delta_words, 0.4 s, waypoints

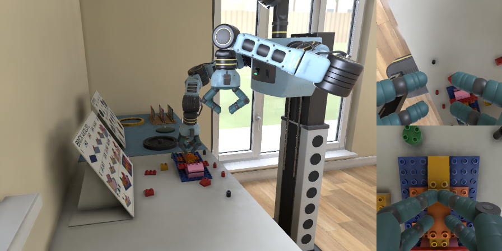R -4 429 1161, -6 97 25, 97 0 23, 0, tips 19 -8 129, 19 4 128, -19 14 131, -19 -15 131. L 106 193 807, 0 100 -1, -100 0 9, 22, tips 19 19 109, 19 -19 109, -19 -19 109, -19 19 109. Base. Camera 511, 0 27 96, 100 1 0

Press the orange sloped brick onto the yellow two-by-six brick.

R right 1 up 4 near 2 tipaway 0 open 44t500478503i500526503m500517500r500485500 L down 1 tipaway 0 open 1t500500500i500500500m500500500r500500500 B500500500
